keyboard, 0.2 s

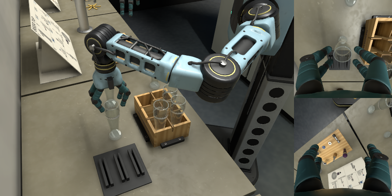R -74 404 1052, 0 100 0, -21 0 -98, 112, tips 19 -66 131, 19 66 131, -19 66 131, -19 -66 131. L -116 520 559, 1 100 1, 93 -1 38, 52, tips 19 34 131, 19 -34 131, -19 -34 131, -19 34 131. Camera 1486, 0 67 74, 100 0 0

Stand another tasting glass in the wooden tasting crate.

L> f8 x9 thumb 0 -1 0
